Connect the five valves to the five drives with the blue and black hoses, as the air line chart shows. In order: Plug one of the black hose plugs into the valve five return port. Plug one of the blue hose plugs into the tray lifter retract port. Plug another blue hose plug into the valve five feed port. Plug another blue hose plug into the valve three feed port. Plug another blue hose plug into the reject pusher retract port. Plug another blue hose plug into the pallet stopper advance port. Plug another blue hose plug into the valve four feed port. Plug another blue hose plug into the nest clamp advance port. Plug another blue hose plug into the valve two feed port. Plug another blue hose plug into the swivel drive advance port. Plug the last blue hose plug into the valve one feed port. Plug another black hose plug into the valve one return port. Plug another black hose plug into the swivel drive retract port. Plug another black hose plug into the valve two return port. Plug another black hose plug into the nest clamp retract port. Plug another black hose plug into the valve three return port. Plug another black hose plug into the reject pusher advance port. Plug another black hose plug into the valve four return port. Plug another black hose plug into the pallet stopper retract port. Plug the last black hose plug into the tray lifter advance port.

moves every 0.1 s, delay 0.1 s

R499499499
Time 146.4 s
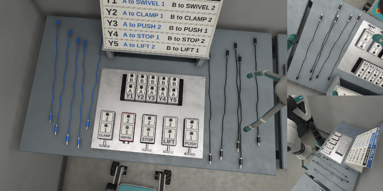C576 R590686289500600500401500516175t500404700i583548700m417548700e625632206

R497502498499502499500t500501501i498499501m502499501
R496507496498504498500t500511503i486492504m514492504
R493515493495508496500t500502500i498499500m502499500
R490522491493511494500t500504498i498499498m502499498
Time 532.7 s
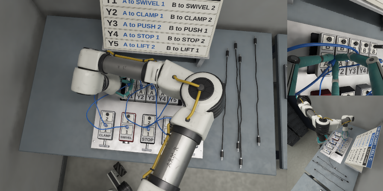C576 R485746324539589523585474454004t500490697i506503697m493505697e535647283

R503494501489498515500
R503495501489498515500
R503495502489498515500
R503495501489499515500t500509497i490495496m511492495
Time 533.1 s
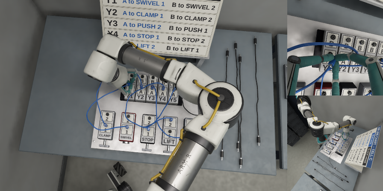C576 R485745324523597512589484458003t500491698i506503697m493505698e544647277

R503495501489499515500
R504496501489499515500
R503497501489498515500
R503499501490498514500
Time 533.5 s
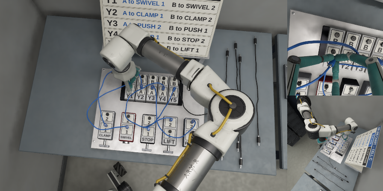C576 R485744324506600498592494461003t500491698i505503697m493505698e550648273

R502501501492499512500
R502502501494499510500
R502503500495500507500
R501502499497500505500
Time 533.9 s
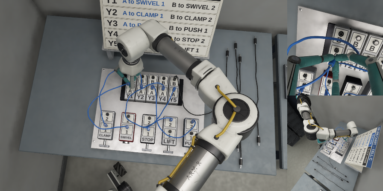C576 R485744324491599488593504463003t500491698i505503697m493505698e552649271

R500500499
hold
hold
hold
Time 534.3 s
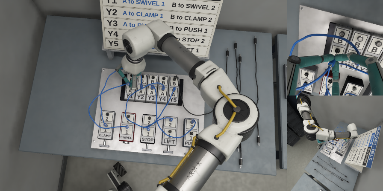C576 R485745324487598485593507463003t500491698i505503697m493505698e552649271

hold
hold
R500499497
hold
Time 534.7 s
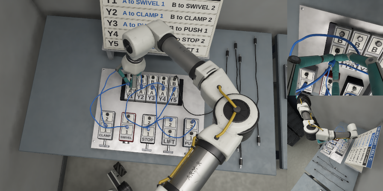C576 R485745324487598485593507463003t500491698i505503697m493505698e552649271

hold
hold
hold
hold
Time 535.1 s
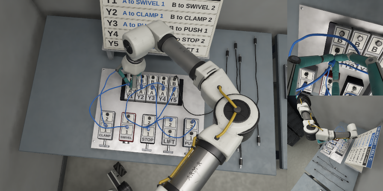C576 R485745324487598485593507463003t500491698i505503697m493505698e552649271

hold
R501500500497500502500
R502502502494500505500
R504505504491500509500
R504506505489500511500
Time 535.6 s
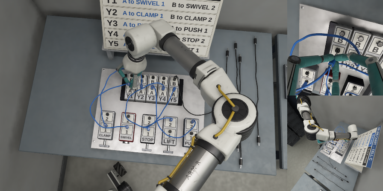C576 R485746324484597481592508462003t500491698i505503697m493505698e552649271

R505507506489500511500
R504506505490500511500
R503505504492500508500
R502502502495500506500
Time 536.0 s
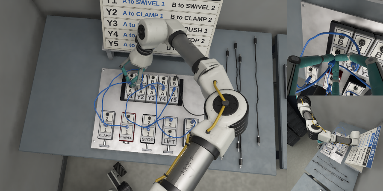C576 R486748326472591468591515461003t500491698i505502697m493505698e548651274

hold
R500499499
hold
hold
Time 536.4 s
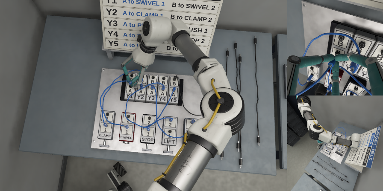C576 R486748326469588465590517461003t500491698i505502697m493506698e547652275

hold
hold
R500499497500506500500
R501499496500512499500
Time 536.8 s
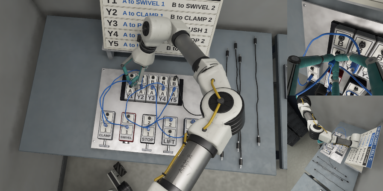C576 R486748326469588466590517460003t500491698i505502697m493506698e547652275

R502499495501517499500
R502498495501519499500
R502498496501518499500
R501499496501514499500
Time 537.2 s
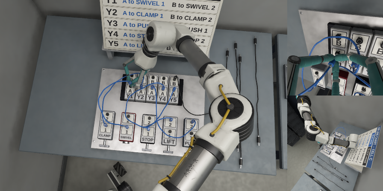C576 R486749326464589473581516444003t500491698i505502697m493506698e551652271

R500499497500509500500
R500499497500504500500
hold
hold
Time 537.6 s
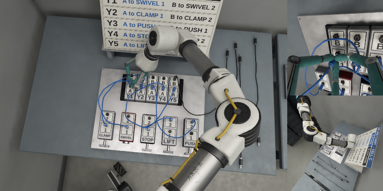C576 R486749326462589477575516436003t500491698i505502697m493506698e555651268

hold
R499499498
R498500498
R498500497
R498501496
R499501496
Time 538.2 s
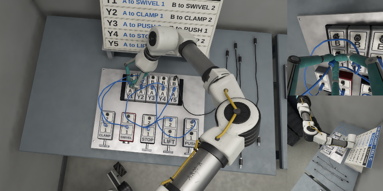C576 R486749325462589477575516436003t500491698i505502697m493506698e555651269

R499501496
R499501497
hold
R500500498
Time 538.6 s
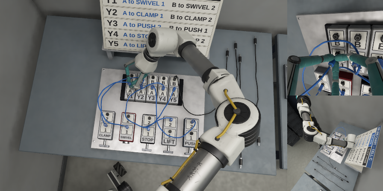C576 R486750325462589477575516436003t500491698i505502697m493505698e555651268

R501500498t500510497i489494496m513491495
Rt500509497i490495496
R501500498i491495496m512492495
hold
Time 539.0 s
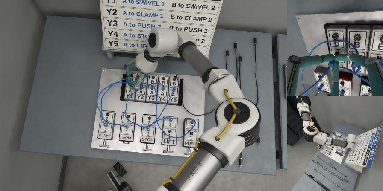C576 R486750325462589477575516436002t500491698i505502697m493506698e555651268

R500500499
R500501499t500510497i490495496m513491494
R499502499t500511496i488493495m515490493
Rt500513496i486492494m517489492
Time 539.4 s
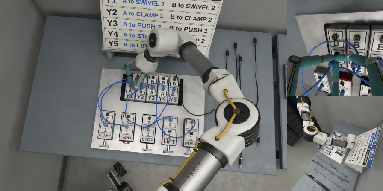C576 R486751325462589477575516436002t500491698i504502697m493506698e555651269

Rt500513495i485492493m518488491
hold
Rt500513495
hold
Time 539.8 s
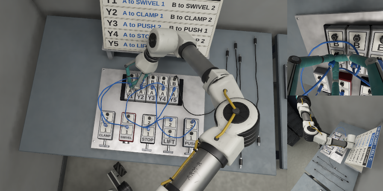C576 R486751325462589477575516436002t500492697i504502697m493506699e554652269

hold
R499501499
R499502499
R499503498
R499502498
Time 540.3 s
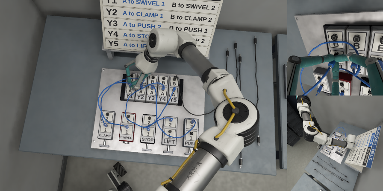C576 R486752325462589477575516436001t500492697i504503697m492506699e554652269

hold
hold
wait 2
R500500499t500511496i488493495m517489492
R500499499t500504499i496497499m508494497
